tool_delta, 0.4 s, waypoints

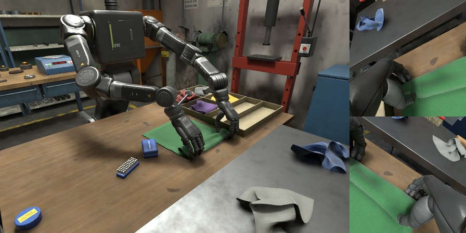R 60 441 674, 4 98 20, 71 11 -69, 53, tips 15 13 124, 21 81 126, 4 81 125, -13 81 122, -28 83 110. L 203 441 783, -23 97 -2, -70 -15 69, 32, tips 15 -24 124, 21 -71 125, 4 -72 125, -13 -69 122, -28 -72 110. Base. Camera 1272, -1 42 91, 100 2 0

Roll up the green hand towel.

R498501512499500500499t500500500i500500500m500499500r500500500l500500500 L499498513501501500489t500493499i500504499m500503500r501504500l500503500 B500500500
